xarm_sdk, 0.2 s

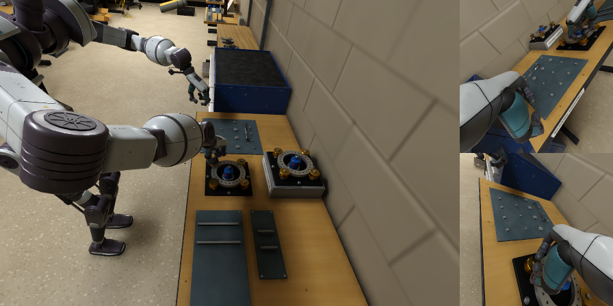R 691 -104 852, -1 -1 -100, 69 72 -1, 0, tips 24 43 133, 27 70 135, 9 56 80. L 604 293 904, 0 0 -100, -91 42 0, 9, tips 24 -37 133, 27 -79 135, 8 -54 93. Base. Camera 655 -835 1554, 10 74 -66, 99 -6 8
right.set_servo_cartesian([690.9, -104.1, 851.9, -179.3, 0.0, 136.3])
right.set_gripper_position(0)
right.move_thumb(24.1, 43.2, 132.7)
right.move_index(27.1, 70.5, 135.2)
right.move_middle(9.1, 55.5, 79.7)
left.set_servo_cartesian([603.8, 293.3, 904.0, -179.9, -0.1, -115.0])
left.set_gripper_position(64)
left.move_thumb(24.2, -37.3, 133.0)
left.move_index(26.6, -79.2, 135.2)
left.move_middle(8.2, -54.3, 93.1)
base.move(0.0, 0.0, 0.0)

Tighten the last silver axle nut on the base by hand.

right.set_servo_cartesian([690.0, -104.1, 850.9, -179.7, 0.3, 122.3])
right.move_thumb(25.2, 51.6, 128.8)
right.move_index(28.1, 62.9, 131.2)
right.move_middle(9.0, 55.5, 79.6)
left.set_servo_cartesian([603.9, 293.6, 904.0, -179.9, -0.1, -115.0])
left.move_thumb(24.3, -36.6, 133.3)
left.move_index(26.6, -79.0, 135.2)
left.move_middle(8.0, -54.4, 93.0)
base.move(0.0, 0.1, 0.0)
